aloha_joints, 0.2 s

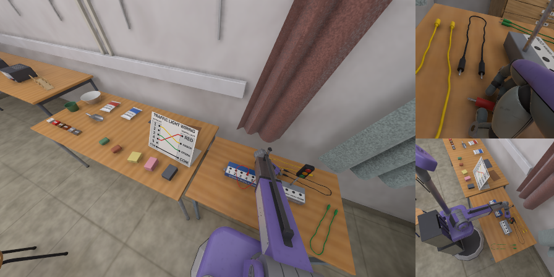R joints -8 66 170 -44 -76 147, 672 -52 2, 36 -17 -92, -43 -90 0, 8, tips 18 29 104, 18 67 105, 6 36 86, -9 31 78, -18 32 70. Torso joints 709. Base. Head 23 49. Camera 28 202 926, 61 26 -75, 39 -92 0
[-0.147, 1.146, 0.170, -0.766, -1.330, 2.557, 0.09, 0.018, 0.029, 0.104, 0.018, 0.067, 0.105, 0.006, 0.036, 0.086, -0.009, 0.031, 0.078, -0.018, 0.032, 0.070, 0.709, 0.000, 0.000, 0.000, 0.401, 0.849]

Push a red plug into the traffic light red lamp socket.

[-0.148, 1.142, 0.171, -0.770, -1.326, 2.562, 0.08, 0.018, 0.029, 0.104, 0.018, 0.067, 0.105, 0.006, 0.036, 0.087, -0.009, 0.032, 0.078, -0.018, 0.033, 0.071, 0.709, 0.000, 0.000, 0.000, 0.399, 0.849]
